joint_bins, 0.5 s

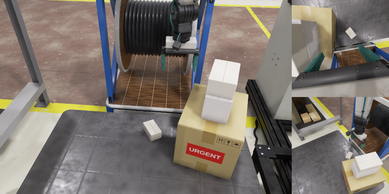R joints -25 57 132 -2 -9 25, 561 122 565, 0 0 -100, 2 -100 0, 110. Camera 1382 76 1049, -78 -8 -62, -10 99 0

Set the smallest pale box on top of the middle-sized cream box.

152 186 101 131 97 58 255
